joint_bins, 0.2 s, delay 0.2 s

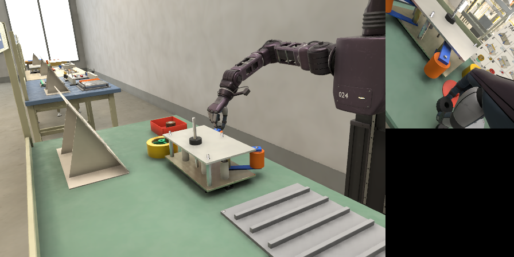R joints 74 104 -92 120 82 -36 4, 360 -392 73, 0 0 -100, 97 24 0, 13, tips 13 20 104, 13 54 106, 5 37 56, -8 33 51, -18 33 46. Torso joints 659. Base. Camera 968 615 445, -42 -86 -30, -89 46 -7

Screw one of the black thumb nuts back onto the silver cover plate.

133 106 144 130 125 108 142 0 128 128 128 128 128 128 128 128 127 128 128 127 128 128 127 128 128 128 128
